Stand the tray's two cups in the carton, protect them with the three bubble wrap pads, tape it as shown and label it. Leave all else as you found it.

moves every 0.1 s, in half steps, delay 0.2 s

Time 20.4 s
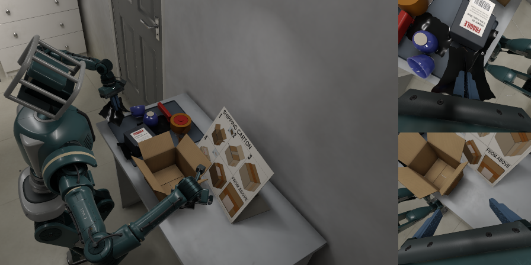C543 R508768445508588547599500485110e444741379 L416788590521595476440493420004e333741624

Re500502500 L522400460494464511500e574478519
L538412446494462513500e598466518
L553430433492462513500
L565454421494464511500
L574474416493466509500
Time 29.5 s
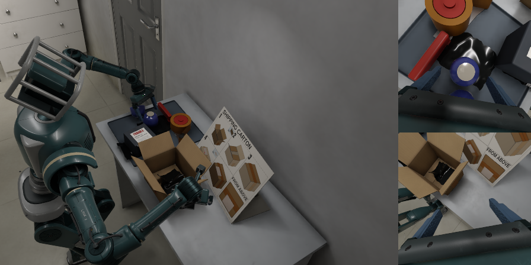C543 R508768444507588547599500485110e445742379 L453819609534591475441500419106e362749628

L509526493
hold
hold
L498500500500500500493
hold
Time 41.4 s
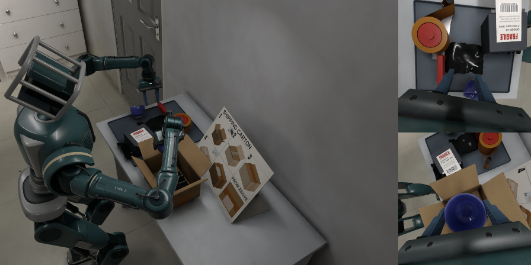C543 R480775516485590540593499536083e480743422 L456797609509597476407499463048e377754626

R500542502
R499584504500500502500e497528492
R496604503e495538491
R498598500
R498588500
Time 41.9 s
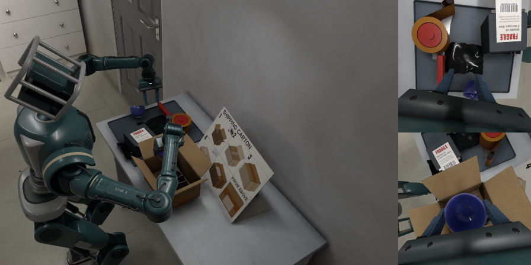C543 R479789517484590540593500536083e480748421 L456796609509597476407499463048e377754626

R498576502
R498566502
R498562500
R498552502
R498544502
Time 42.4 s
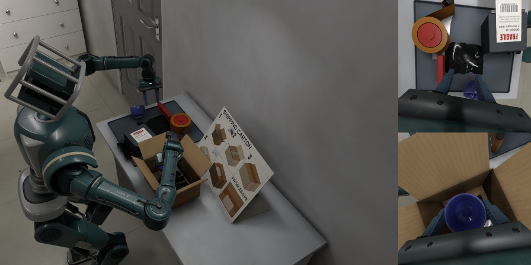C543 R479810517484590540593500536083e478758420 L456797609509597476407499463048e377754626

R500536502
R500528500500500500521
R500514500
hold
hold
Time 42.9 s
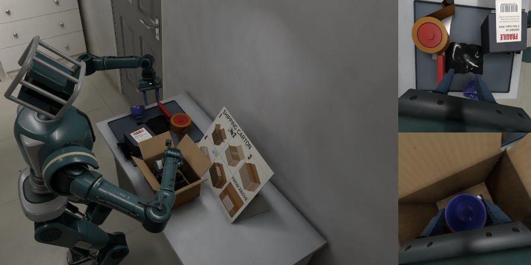C543 R479819518484590540593500536097e478762421 L456797609509597476407499463048e377754626

hold
hold
R502464498e504476497 L504540489500498500500
R502426498 L511580476
R502410498 L514598472500498500500
R502408498 L514594472
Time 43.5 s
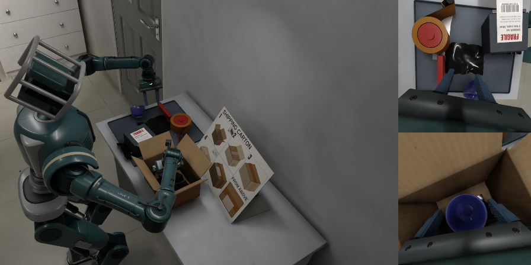C543 R479813517484590540593500536104e478757421 L457802607509597476407499462048e378757625

R505400493 L512584474
R508396487 L511572478
R511396478 L506558487502498500500
R516400469500504500490e495454481 L504542489e503512495
R526418447500510500500e486462458 L501522496
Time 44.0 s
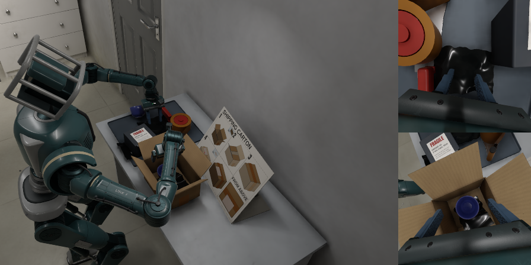C543 R480787515484590540593500536104e479747419 L460825600509597476408499462048e381766622

R533442424502516502500e470478436 L499512496500500500490
R539468407502520502500e458492421 L501512496498500500490
R538484401502522502500e449498419 L501512496498500500490
R537492399502522502500e444500422 L500512498500500500490
R540492401502524500500 L498512498500502500490
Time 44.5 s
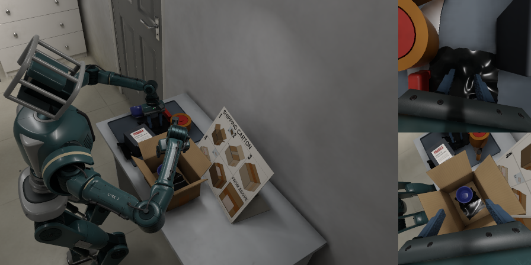C543 R488770496490590543597500524094e470742402 L460827600510597477408500461040e381766622

R541492399502524500500 L498510498498502500490
R541492399502524502500 L498510498498500500490
R538492403502522502500 L502510500500500500490
R535492412500520500500 L502510500500500500490
R524494442500512500500 L502510500500500500492
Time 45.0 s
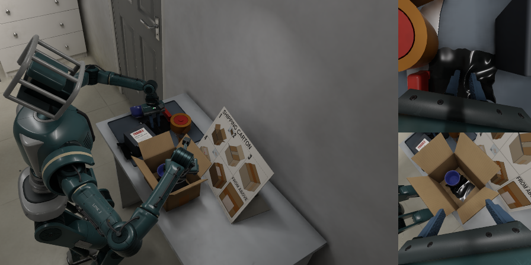C543 R498768469499588547600500502094e454741385 L460827599510597476408500461019e381766622

R513500476500506500500 L502510500500500500492
R505502495
hold
hold
hold
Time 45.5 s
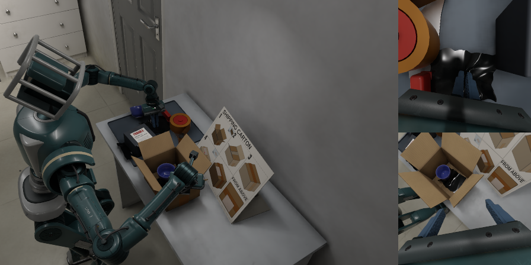C543 R502767458503588548600500494094e450741382 L460827599510597477408500461006e381766622

hold
R503500504
hold
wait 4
L492492499
L488474498
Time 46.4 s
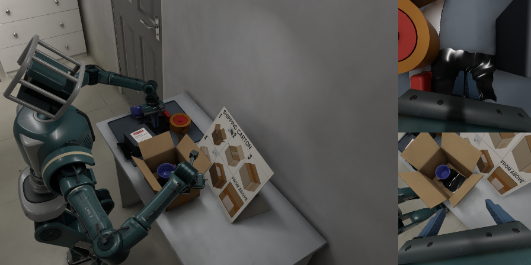C543 R502767459503588548600500494094e450741382 L460827599510597477408500461006e381766622

L487452496
L489438496500500500495
L491434495
L495434495
L503448491
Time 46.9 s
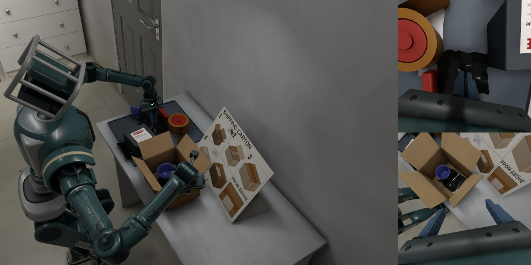C543 R503767459503588548600500494094e450741382 L457818599509597477408499461003e378762624

hold
L506476497
hold
hold
hold
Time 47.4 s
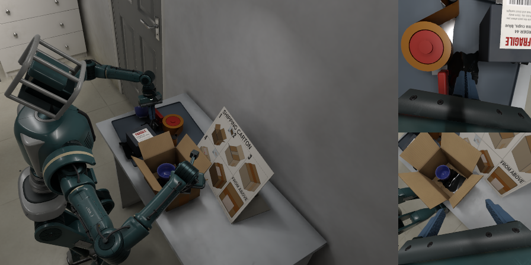C543 R503767459503588547600500494094e450741382 L457812598509597477408499461003e378760624

hold
hold
hold
hold
L498506500
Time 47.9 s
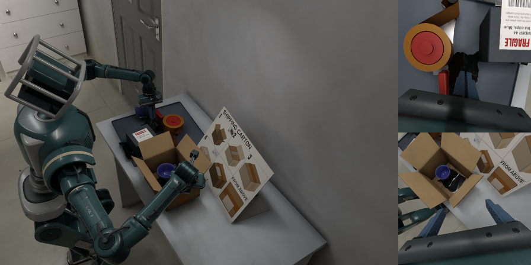C543 R503767459503588547600500494094e450741382 L457812598509597477408500461003e378760624

L496524501
L492538501
L492550503
L494552503
L494546501500500502525
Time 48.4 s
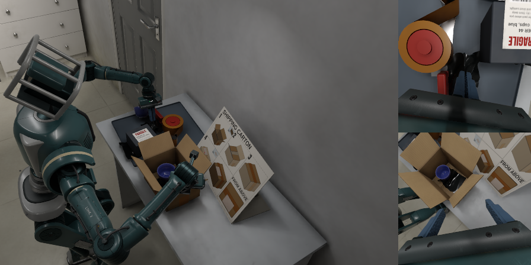C543 R503767459503588548600500494094e450741382 L457818598510597476408500461003e377763624

L496528499
hold
L498504500
hold
hold
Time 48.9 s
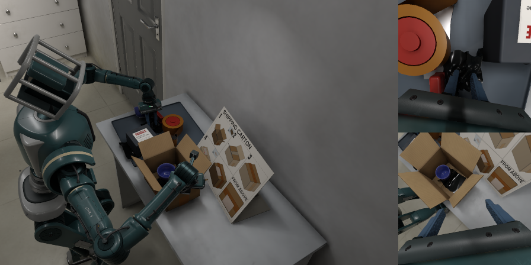C543 R503767459503588548600500494094e450741382 L456824598509597476408499461028e377765623

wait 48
R475498536495512505470 L500466500
R448496573489522510500 L498428500500496500500e496468511
R436492588488526512500 L490406501500482502500
R438492586488526512500e554490547 L480400499499468506500e491480507
R438494588490526512500e559484556 L473394496498454510500e482462513
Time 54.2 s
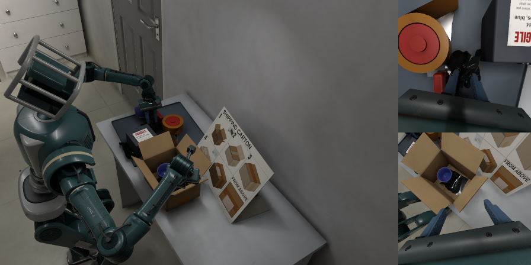C543 R496767469504590543599504483079e456741387 L456814599510597477409499459028e376760625

R439496590488528512500e563482569 L465398493494440515500e478450513
R436496588488528514500 L452416487487430520500
R434496587490526514500 L438442479479426523500
R434498585490526512500 L427472473471426525500
R434498585490526512500 L422492467467426525500
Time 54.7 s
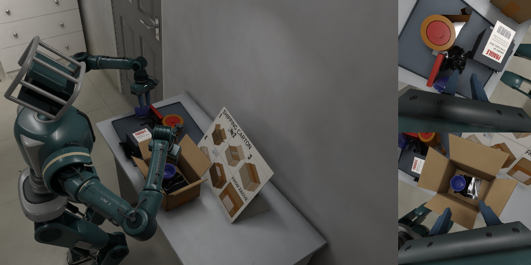C543 R479765492503595531590511458064e473736407 L446789596509597476442485420028e368751628

R434500585490524512500 L422508463463428526500
R434502583490524512500e529468609 L423520461461428524504
R431504581490522512500e519466610 L429538456460430518500
R429504581490522512500 L436558451460434514500
R432506583492522511500 L454574452462446506500
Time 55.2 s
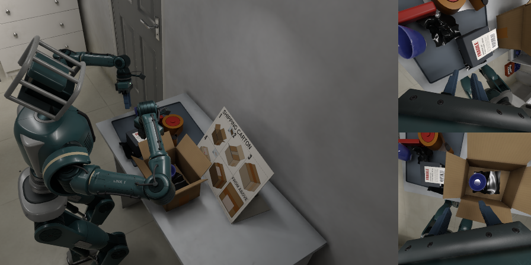C543 R461765515499598521577514438064e482728436 L426789586513588454509452413032e342747627

R432508583491522509500 L471578458469458499500
R431508581491520509500 L486556474483476496500
R431512579492520511500 L492526489492488499500
R437528576491520509500 L497510496
R446546571491516505500e471508587
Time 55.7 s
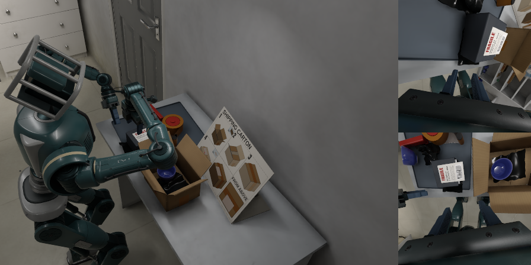C543 R442767537493599512562514423064e480724466 L418805576531575441540433437032e330742623

R467566551492510503500e479520564
R485576533496504501500e490532538
R496558515
R499530506
R500508502
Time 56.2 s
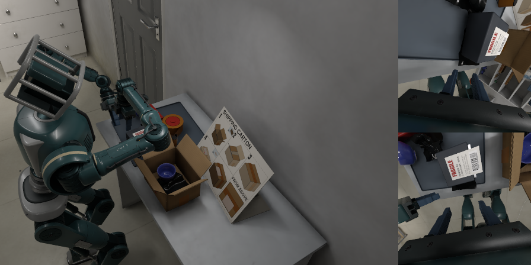C543 R432782550490599505553510416064e475729482 L417806576531574441541433438032e330742623

hold
hold
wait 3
R500500498
hold
R500500498
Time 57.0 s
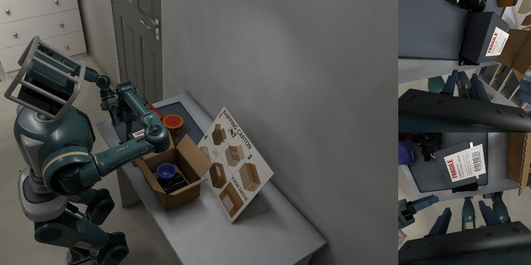C543 R432784551490599506553511416064e475730482 L417806576531574441541433438032e329742623

hold
hold
R514486474504498501492 L509512478519502507516
R531472449509498505500 L516526457541502516500
R539466435513498508500 L523530450549502519500
R537468436513498508500 L524532456549500519500e622566518
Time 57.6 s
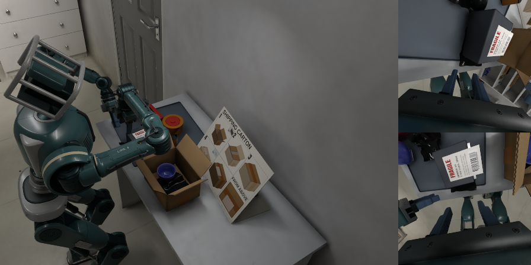C543 R435781545489599509554514417056e478730474 L419809572526583451543445429043e336747625

R535470440511498508500 L525536464549500519500
R532472447509498507500 L525540468549500519500
R521482464505498505500 L522546474545500517500
R508492485502498502500 L519548479537502517500
L511546490522502511500
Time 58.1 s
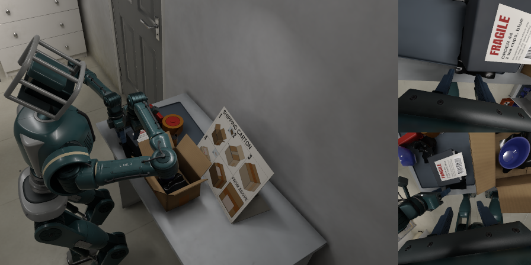C543 R444774531482596519554526420056e484732452 L425819562510599492549489413048e371765624

R500500500 L504538497
L498522500
L500512500500500500490
L500512500500500500490
L498510500500500502490
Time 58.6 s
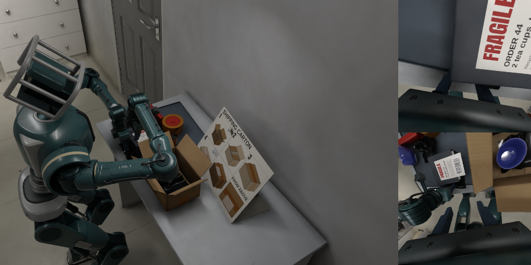C543 R444774530482596519554526420056e484732451 L427826560505600502548499412045e380770621

L496510503498500502490
L496510503498498502490
L496510503500498502490
L496510503500500502490
L496510503500502502490
